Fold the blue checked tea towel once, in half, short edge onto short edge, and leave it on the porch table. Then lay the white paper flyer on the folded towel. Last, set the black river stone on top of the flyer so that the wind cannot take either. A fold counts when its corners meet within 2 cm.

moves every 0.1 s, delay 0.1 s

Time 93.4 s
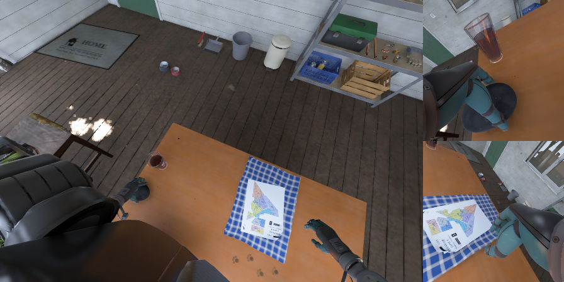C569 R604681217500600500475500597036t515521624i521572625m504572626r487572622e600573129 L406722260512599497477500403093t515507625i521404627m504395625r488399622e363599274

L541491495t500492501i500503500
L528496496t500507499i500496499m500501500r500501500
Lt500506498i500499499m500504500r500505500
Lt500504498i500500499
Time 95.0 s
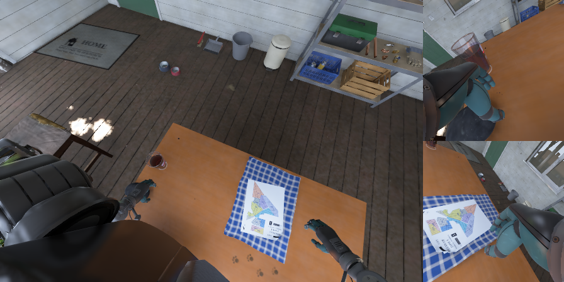C569 R605681217500600500475500597036t515521624i521572625m504572626r487572622e600573129 L421718259512599497477500403059t515490624i521416625m504416625r488421622e364601273

Lt500496500i500505500m500505500r500505500
Lt500496500i500505500m500505500r500505500
Lt500496500i500505500m499505500r500505500
Lt500496500i500505500m499505500r500505500
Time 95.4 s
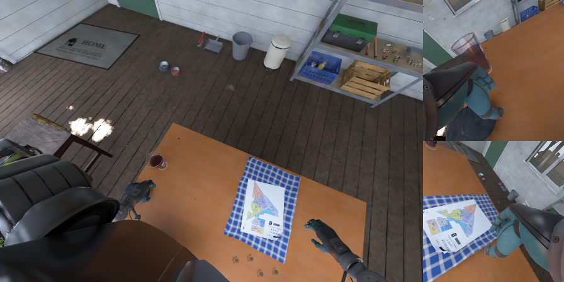C569 R605681217500600500475500597036t515521624i521572625m504572626r487572622e600573129 L421718259512599497477500403047t515485624i521422625m505422625r488427622e364601273

Lt500496500i500505500m500505500r500505500
Lt500496500i500505500m500505500r500505500
Lt500496500i500505500m500505500r500505500
Lt500496500i500505500m500505500r500505500
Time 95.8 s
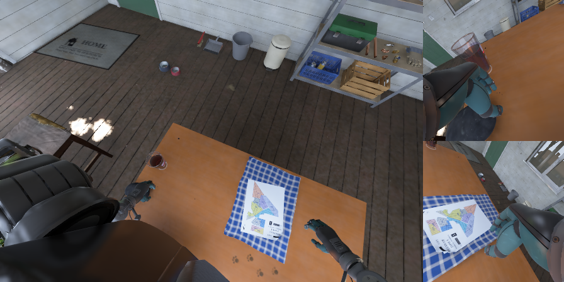C569 R605681217500600500475500597036t515521624i521572625m504572626r487572622e600573129 L421718259512599497477500403037t515480624i521428625m504429625r488433622e364601273

Lt500496500i500505500m500505500r500505500
Lt500496500i500505500m500505500r500505500
Lt500496500i500505500m500505500r500505500
Lt500495500i500506500m500505500r500505500
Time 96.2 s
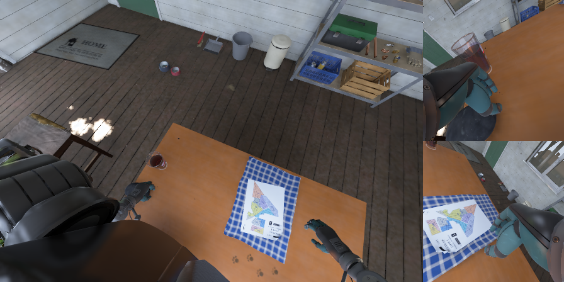C569 R605681217500600500475500597036t515521624i521572625m504572626r487572622e600573129 L421718259512599497477500403025t515475624i521435626m504436625r488440622e364601273

Lt500495500i500506500m500505500r500505500
Lt499495500i500506500m500505500r500505500
Lt499495500i500506500m500505500r500505500
Lt500495500i500506500m500505500
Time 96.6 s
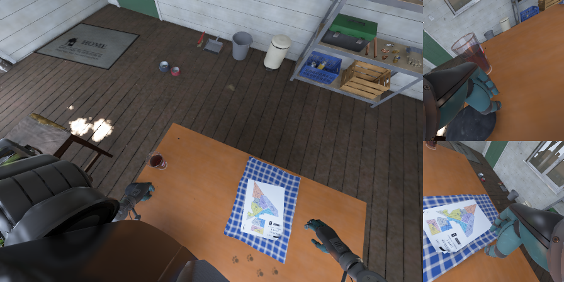C569 R605681217500600500475500597036t515521624i521572625m504572626r487572622e600573129 L421718259512599497477500403014t515470624i521441626m504441625r488445622e364601273

Lt500495500i500506500m500505500
Lt500495500i500505500m500505500r500501500
Lt500497500i500502500m500502500r500498500
Lt500511500i500485500m500489500r500481501
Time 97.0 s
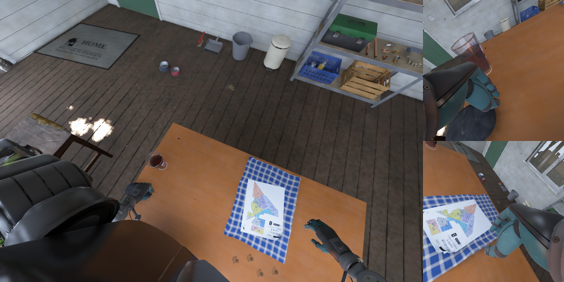C569 R605681217500600500475500597036t515521624i521572625m504572626r487572622e600573129 L421718259512599497477500403002t515464624i521448626m504447625r488449622e364601273

Lt500521500i500471499m500474501r500470500
Lt500535500i500461499m500463500r500465500
Lt500537499i500463499m500461500r500469501
Lt500537494i500461492m500463495r500467495
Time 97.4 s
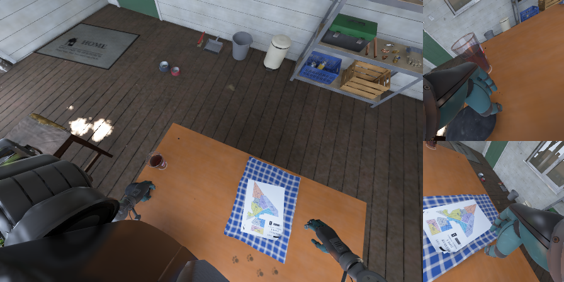C569 R605681217500600500475500597036t515521624i521572625m504572626r487572622e600573129 L421718259512599497477500403044t515482625i521423626m504424626r488421623e364601273

Lt500532490i500462482m500461485r500461484
Lt501528484i500472483m500474485
Lt497519487i500487490r500483489
Lt499511490i500494495m500492494r500493494
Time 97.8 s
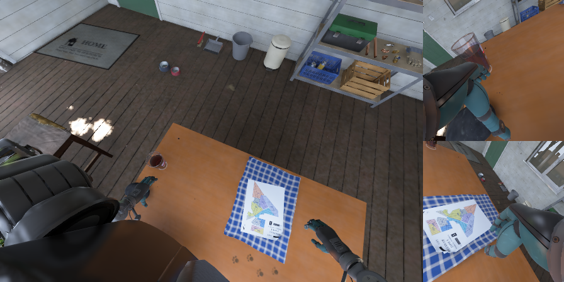C569 R605681217500600500475500597036t515521624i521572625m504572626r487572622e600573129 L421718259512599497477500403096t515525616i521376612m504378615r488377611e364601273

Lt500508493r500496496
Lm500496498
L495500500t501495505i500510508m500510508r500510509
L481501501t500488510i500512510m500512510
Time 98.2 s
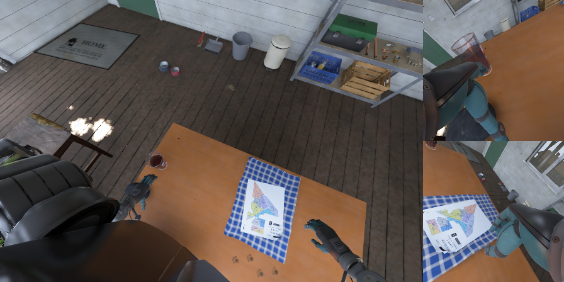C569 R605681217500600500475500597036t515521624i521572625m504572626r487572622e600573129 L421718259512599497477500403096t515536607i521371607m504370609r488370605e364601273

L469502502t500488509i500512509m500512509r500512509
L465503502500501500500t500491506
L468506502t500497502i500504502m500502500
L473511503t500507495i501500500m501500500
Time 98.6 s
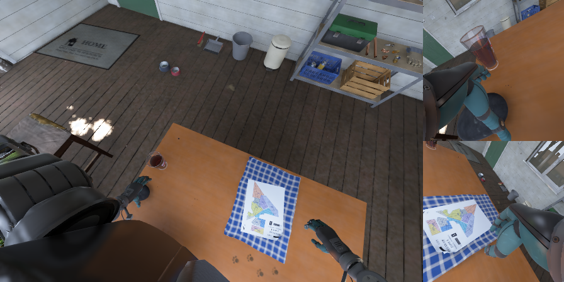C569 R604681218500600500475500597036t515521624i521572625m504572626r487572622e600573129 L410719259512599497476500403096t515524616i521383617m504383619r488382615e363598274

L480515503t500503498
L487519502t500500499i500499500m500500501
L493517502t500497501
L497510501t500496502
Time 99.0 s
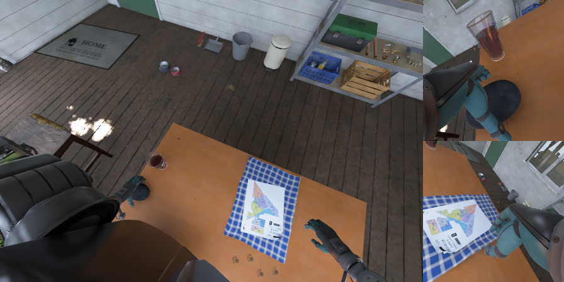C569 R604681218500600500475500597036t515521624i521572625m504572626r487572622e600573129 L401725260512599497476500403096t515527615i521383618m504383619r488383615e363599273

Lt500488505i500508503m500505501
Lt500501500i500501500m500500499
Lt501501500i500499499m500499499
Lt500500501i500501502m500503503r500503503
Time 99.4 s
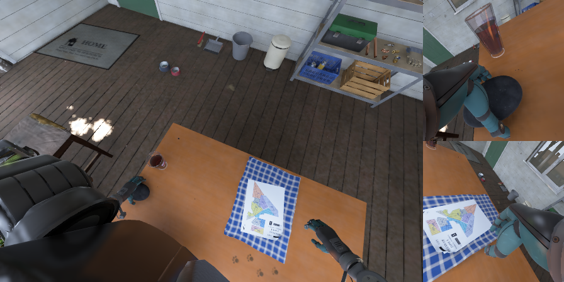C569 R604681217500600500475500597036t515521624i521572625m504572626r487572622e600573129 L400727261512599497476500403096t515518618i521388620m504386620r488383615e363601272

Lt500497502i500502502m500503503
Lt499496502i500505503m500504503r500504503
Lt500497502i500507504m500505503r500506503
Lm500505503r500506503
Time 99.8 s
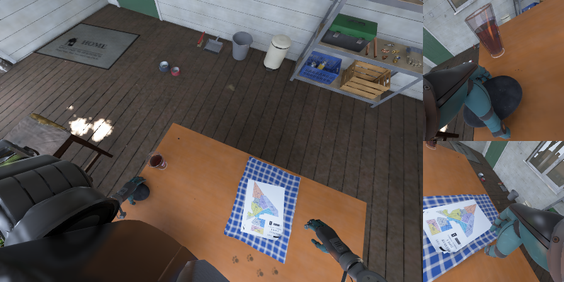C569 R605681217500600500475500597036t515521624i521572625m504572626r487572622e600573129 L400727261512599497476500403096t515519619i521388621m504387622r488386618e363601272

Li500506503m500506503r500505503
Lt500495502i500505502m500506501r500505502
Lt500495502i500505501m500506500r500505501
Li500504501m500505500r500505500
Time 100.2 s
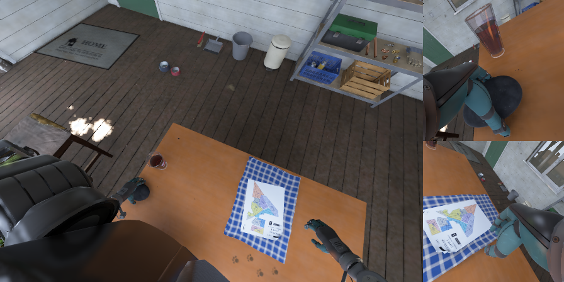C569 R605681217500600500475500597036t515521624i521572625m504572626r487572622e600573129 L400727261512599497476500403096t515516621i521395624m504394625r488392621e363601272

Lt500497501i500506500m500506500r500505500
Lt500497501i500505500m500506500r500505500
Li500505500m500505500r500505500
Lt499490501i500505500m500505500r500505500
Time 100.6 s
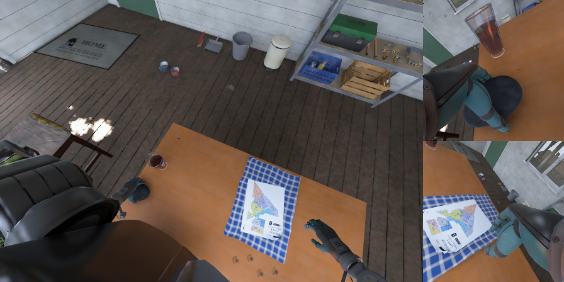C569 R605681217500600500475500597036t515521624i521572625m504572626r487572622e600573129 L400727261512599497476500403094t516511623i521402625m504401625r488399621e363601272

Lt500495501i501500500m500506500r500505500
Lr500505500
Lt500491502i500505501m500502500r500507500
Lt500471502i499516501m500506500
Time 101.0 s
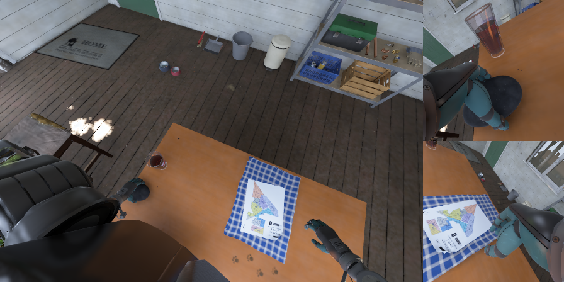C569 R605681217500600500475500597036t515521624i521572625m504572626r487572622e600573129 L400727261512599497476500403090t515509623i521403625m504406625r488405621e363601272

Lt501453499i499525501m500512500
Lt502446495i499528499m500515499r500507500
Li499528499r500508500
Lt502449495m501516499
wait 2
L505492501
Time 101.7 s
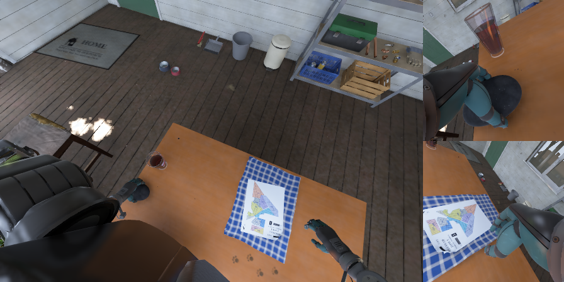C569 R605681217500600500475500597036t515521624i521572625m504572626r487572622e600573129 L400727260512599497476500403084t516505624i521405625m504406625r487408621e363601272

L510484500
L516480499
L521478497
L530481497
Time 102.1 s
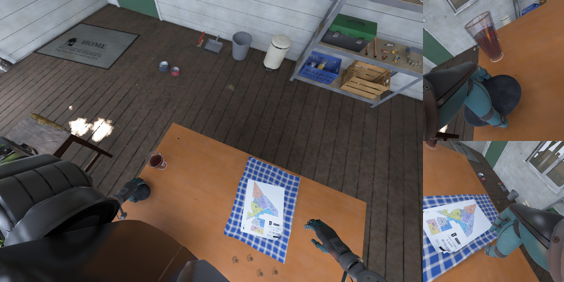C569 R605681217500600500475500597036t515521624i521572625m504572626r487572622e600573129 L404723260512599497476500403084t516505624i521405625m504406625r487408621e363598273

L538486497
L544491496
L547492496t500450495
L550494497
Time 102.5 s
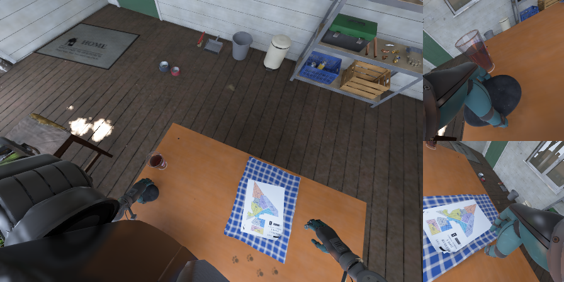C569 R605681217500600500475500597036t515521624i521572625m504572626r487572622e600573129 L421717259512599497476500403084t516505624i521405625m504405625r487408621e364602271

L552495499e511525488
L553495500e514527489
L554495501
L554495502
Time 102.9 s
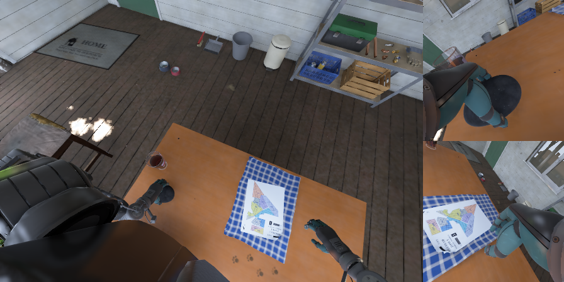C569 R605681217500600500475500597036t515521624i521572625m504572626r487572622e600573129 L443716258512599497476500403084t515505624i521405625m504405625r487408621e369613266

L554496502
L554496501500501500500
L555497501
L555497501500501500500e532531489
